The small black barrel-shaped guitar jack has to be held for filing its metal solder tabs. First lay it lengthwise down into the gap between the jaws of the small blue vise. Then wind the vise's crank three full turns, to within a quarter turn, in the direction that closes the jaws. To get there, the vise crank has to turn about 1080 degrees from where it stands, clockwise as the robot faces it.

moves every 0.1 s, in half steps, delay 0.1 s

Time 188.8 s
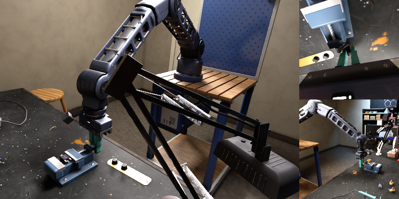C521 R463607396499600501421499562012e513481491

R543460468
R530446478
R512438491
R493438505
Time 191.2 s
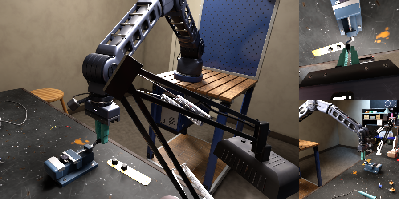C521 R467593393501600499421501562012e517475492

R458536533
R471550523
R490558510
R507560495
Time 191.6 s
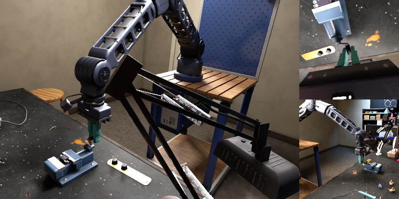C521 R461598398500600500421500562012e513476494

R525552481
R541536471
R550512463
R554488461
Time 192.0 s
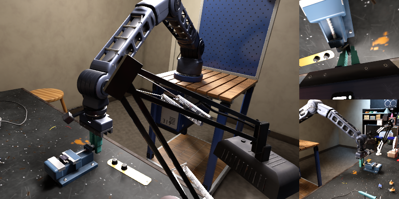C521 R463607396499600501421499562012e513481491

R544462466
R530446478
R512440491
R493438505
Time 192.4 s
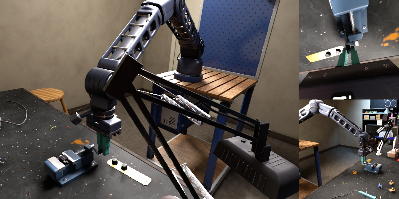C521 R471602391500600500421500562012e517481489

R472450519
R461464530
R462482529
hold
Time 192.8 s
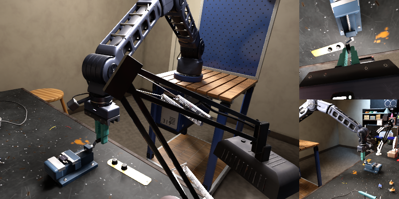C521 R468593393501600499421501562012e517475492

hold
hold
hold
R497504500502500501524
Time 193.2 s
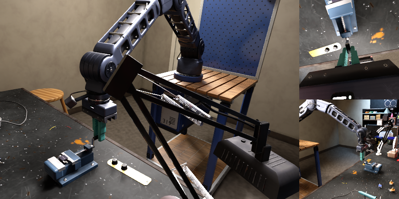C521 R466593394500600500421500562012e516474493

hold
hold
hold
R502498501
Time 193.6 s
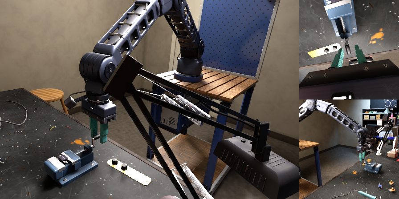C521 R465593395500600500421499562036e516475492

R502480501
R502456501500500500540
R505428507498500499540
R510410513500500500540
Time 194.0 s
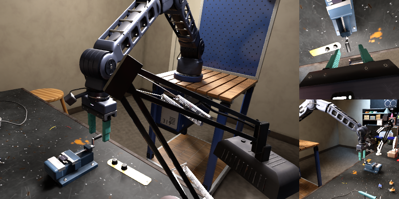C521 R466589395499600500421499562068e517473493

R517408524500500500534
R523414529
R524432531
R522446527
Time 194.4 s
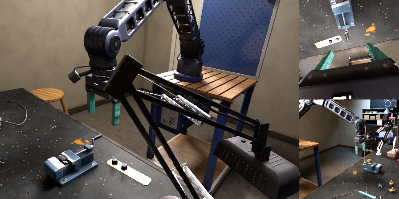C521 R469574399499600500421500562109e520463499

R514468518
R508484509
hold
hold
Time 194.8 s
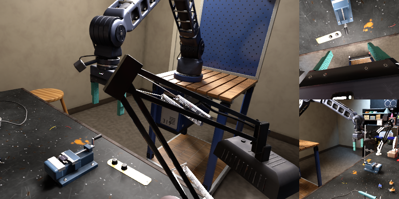C521 R471568402499600500421500562110e522456503

hold
hold
hold
hold
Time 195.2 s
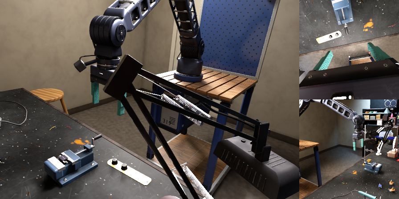C521 R471568401500600500421500562110e522456503

hold
hold
hold
hold
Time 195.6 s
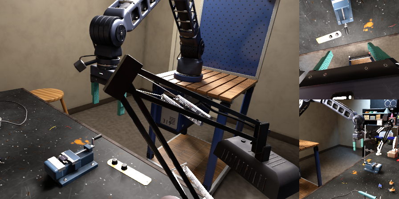C521 R471568401500600500421500562110e522456503

done
